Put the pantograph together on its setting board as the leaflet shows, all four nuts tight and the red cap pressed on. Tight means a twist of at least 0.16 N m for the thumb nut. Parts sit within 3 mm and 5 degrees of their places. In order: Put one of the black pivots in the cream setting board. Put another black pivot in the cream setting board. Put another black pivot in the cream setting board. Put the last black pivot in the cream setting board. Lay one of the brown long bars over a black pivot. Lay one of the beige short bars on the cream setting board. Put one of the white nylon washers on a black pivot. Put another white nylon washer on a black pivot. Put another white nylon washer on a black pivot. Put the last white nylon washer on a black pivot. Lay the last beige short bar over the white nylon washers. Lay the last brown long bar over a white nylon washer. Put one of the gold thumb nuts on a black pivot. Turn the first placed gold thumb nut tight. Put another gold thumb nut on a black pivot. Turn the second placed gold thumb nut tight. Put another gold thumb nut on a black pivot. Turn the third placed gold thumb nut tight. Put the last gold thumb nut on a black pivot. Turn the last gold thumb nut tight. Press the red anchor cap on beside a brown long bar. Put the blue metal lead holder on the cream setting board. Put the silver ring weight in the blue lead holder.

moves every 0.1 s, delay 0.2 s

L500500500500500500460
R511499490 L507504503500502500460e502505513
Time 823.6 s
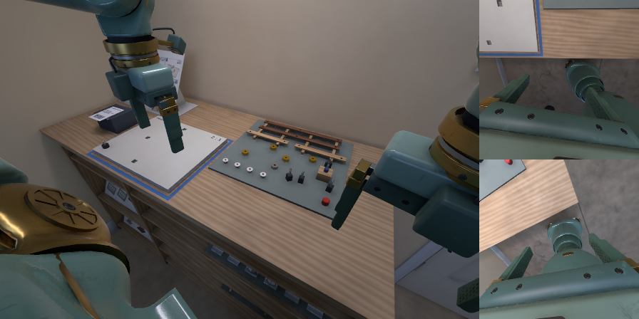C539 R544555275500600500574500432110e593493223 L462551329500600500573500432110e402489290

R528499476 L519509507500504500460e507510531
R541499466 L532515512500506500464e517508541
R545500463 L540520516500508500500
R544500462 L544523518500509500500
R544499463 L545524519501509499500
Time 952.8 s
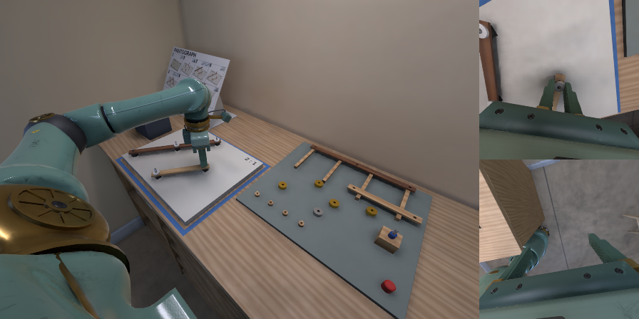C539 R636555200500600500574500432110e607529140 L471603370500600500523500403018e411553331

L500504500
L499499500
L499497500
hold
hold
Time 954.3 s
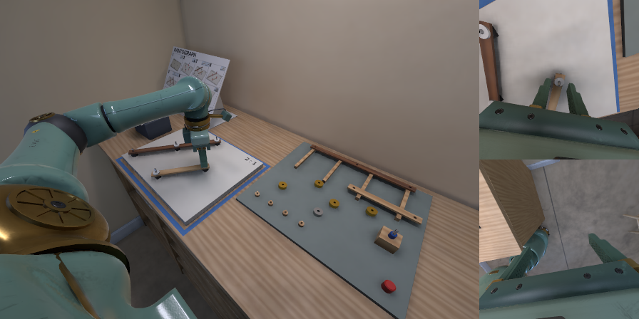C539 R636555200500600500574500432110e607529140 L471600370500600500523500403032e411553331

L517488522500512500500
L520497525500515500496
L521500526500517501500
L521500526501518501500
L521500526501518500500
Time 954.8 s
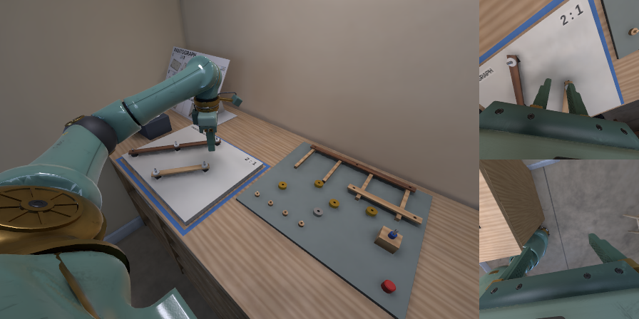C539 R636555200500600500574500432110e607529140 L479592380500600499503499400031e422557336

L520500526501518500500
L518502525501517500500e535502507
L515504520501514500500
L509503512501508500500
hold
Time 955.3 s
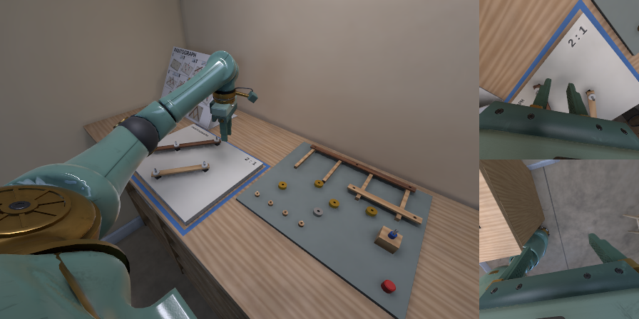C539 R636555200500600500574500432110e607529140 L489593394500600499472499404031e442560342

hold
hold
B500497497
B501488487
B501476472
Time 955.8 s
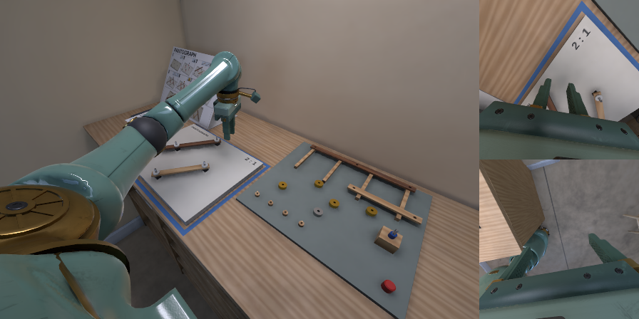C539 R636555200500600500574500432110e607529140 L491593396500600500467500405031e447560343

B501464458
B501455448
B501449441
B500444436
B500444435
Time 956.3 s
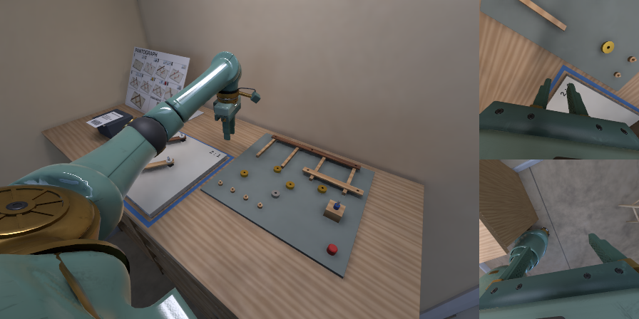C539 R636555200500600500574500432110e606529145 L491593396500600500467500405031e442561343

B500447438
B501452445
B501461456
B501473468
B501485483
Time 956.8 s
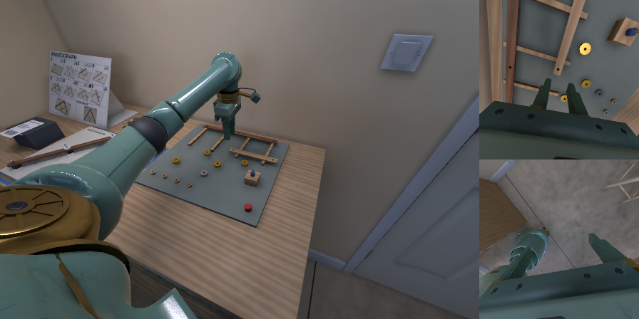C539 R636556200500600500574500432110e606529144 L491593396499600500468500405031e443561344

hold
hold
hold
hold
hold
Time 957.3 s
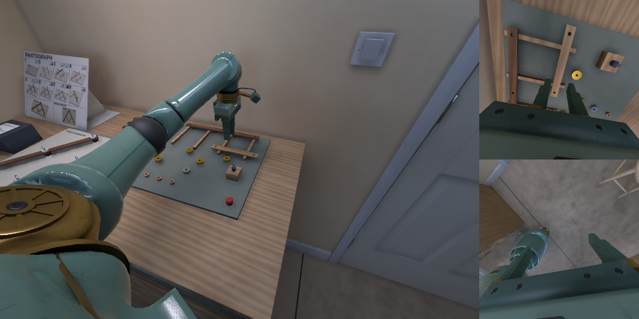C539 R636555200500600500574500432110e607529140 L491594396500600500468500405031e447561342

hold
L499500500500500500497
L500499500500500500507
L500499499
L499507500
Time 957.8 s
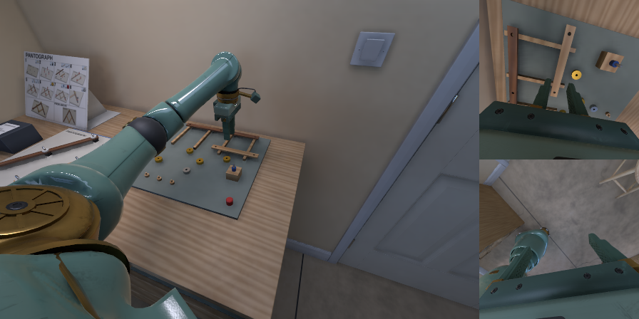C539 R636555200500600500574500432110e607529140 L491593396500600500468500405028e447561343

L497520501
L497529501
L498532500
L498529500
L499521500
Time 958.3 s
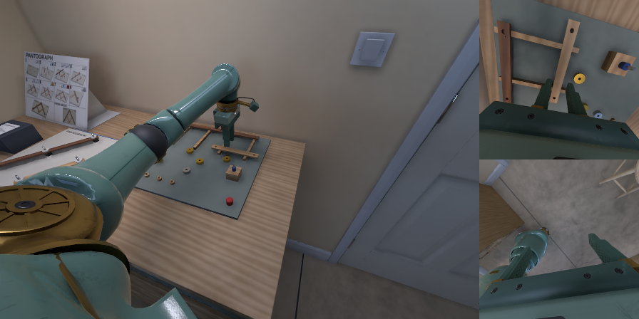C539 R636555200500600500574500432110e607529140 L490602396500600500467500405028e447564341

L500512500
hold
L499500499501501500500
L499499499500501500472
L500500500500500500500
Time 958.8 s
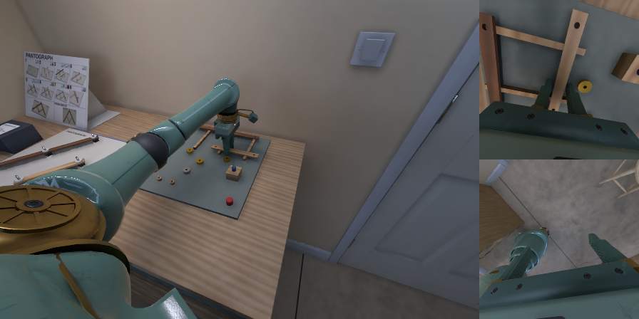C539 R636555200500600500574500432110e607529140 L490610396500600500467500405028e447569340

L500500500
hold
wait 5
L501500499
hold
hold
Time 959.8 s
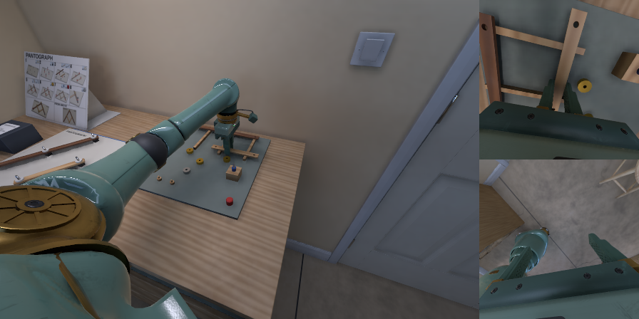C539 R636555200500600500574500432110e607529140 L490610396500600500467500406019e446569340

L500497500
L500485500
L499472500
L497467500500498500500
L494471500500495500500
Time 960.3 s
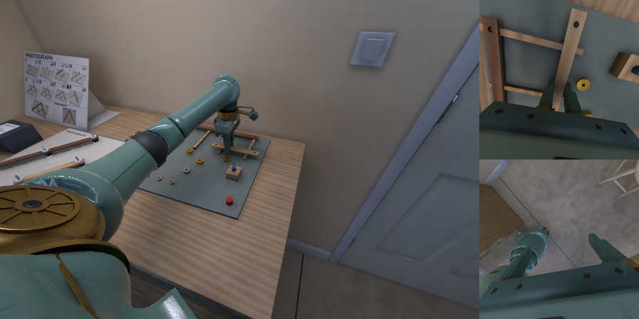C539 R636555200500600500574500432110e607529140 L490606396500600500467500406019e446568340

L490478501500489500500
L487484502499484500500
L483489502499482500500
L481493502500481500500
L480497502500481499500
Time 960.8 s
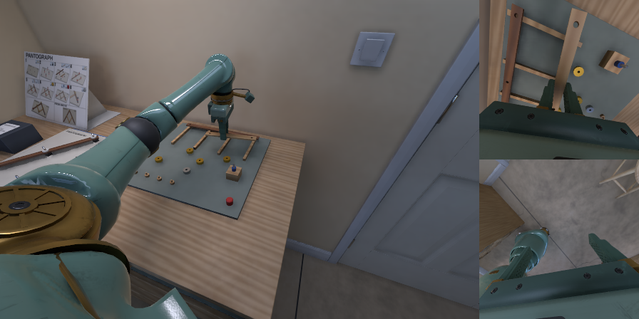C539 R636555200500600500574500432110e607529140 L485594397500600500485500401019e443560342

L479499502500481499500
L479499502500481500500
L480499502500481500500
L480500502500481500500
L480500502500481500500
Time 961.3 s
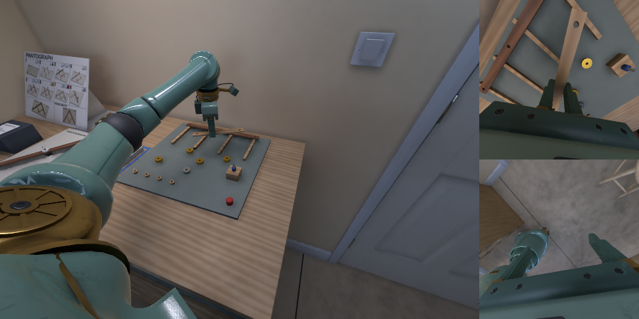C539 R636555200500600500574500432110e607529140 L475593398500600500520500402019e435557341

L480499502500482500500
L480499502500482500500
L479499503500481500500e490498497
L479499503500481500500e491499497
L479500502500481500500
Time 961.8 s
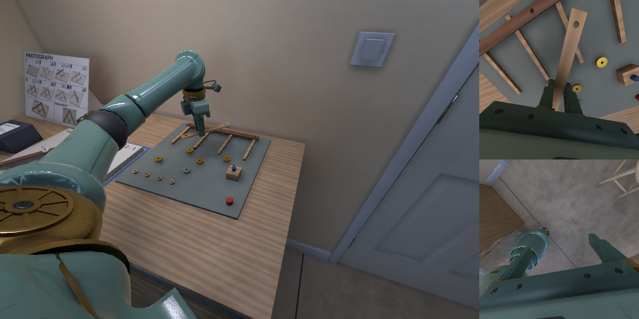C539 R636555200500600500574500432110e607529140 L464593399500600500553500415019e427555339

L479500502500481500500
L479500502500481500500
L480500502500481500500
L480499502500481500500
L480499502500481500500
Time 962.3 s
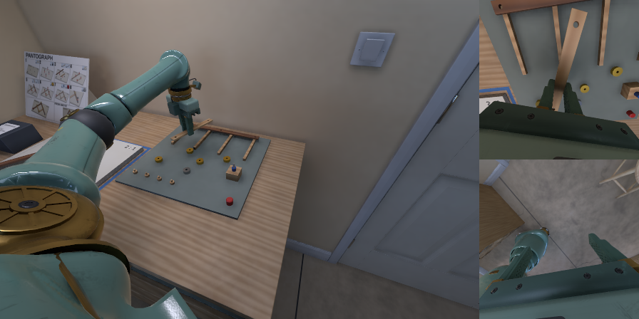C539 R636555200500600500574500432110e607529140 L453593400500600500579500439019e422553337

L480500502500482500500
L479500502500482500500
L479499502500481500500
L481499502500482501500
L488499501500489501500
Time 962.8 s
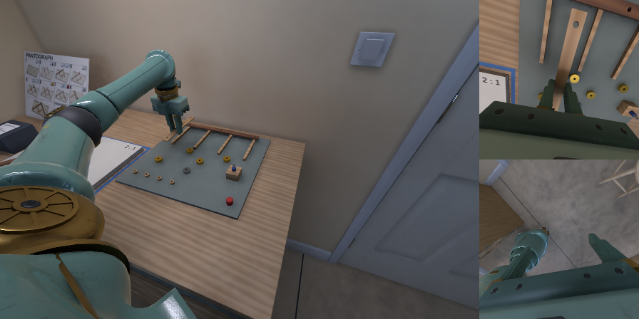C539 R636555200500600500574500432110e607529140 L442593401500600500595500470019e417551335

hold
hold
hold
B498501503
B494506513
L499500499500500499500 B487514527
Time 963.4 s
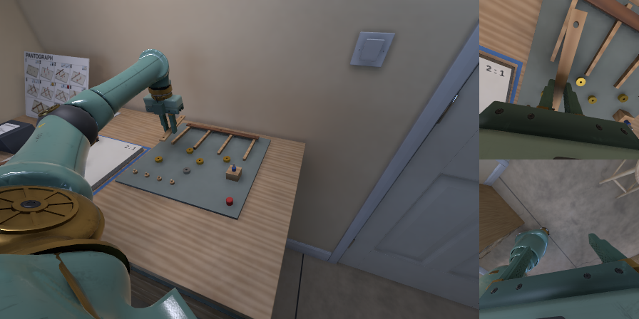C539 R636555200500600500574500432110e607529140 L438593402499600500599501483019e416550334

B480521540
B474526552
L498499500 B469530560
B467532564
B467532564
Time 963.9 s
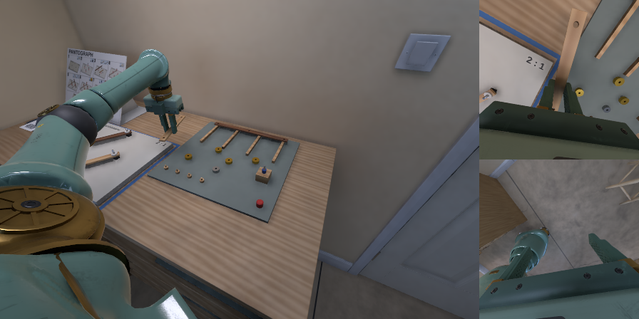C539 R636555200500600500574500432110e607529140 L438593402500600500599500483019e415550334

B469530562
B472527555
B477523545
B484517532
B491509518
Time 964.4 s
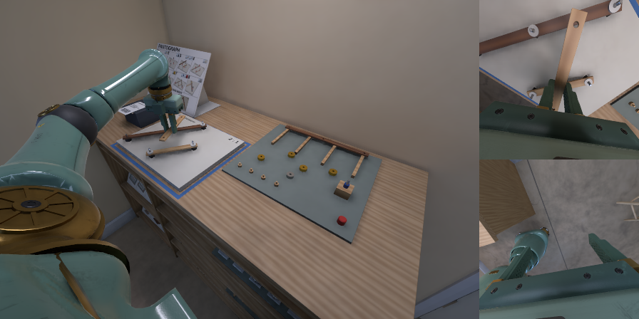C539 R636555200500600500574500432110e607529140 L438593402500600500599500483019e416550334

hold
hold
hold
hold
hold
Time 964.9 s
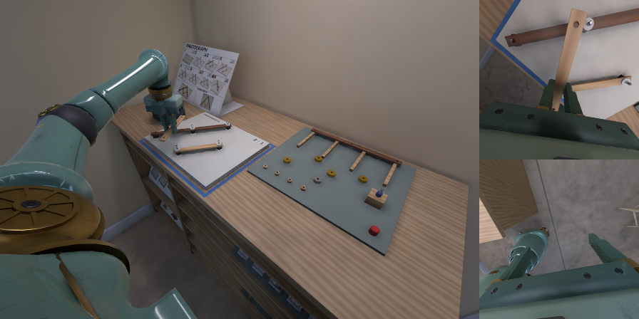C539 R636555200500600500574500432110e607529140 L438593402500600500599500483019e415550334

hold
hold
hold
hold
L514505504503500497500
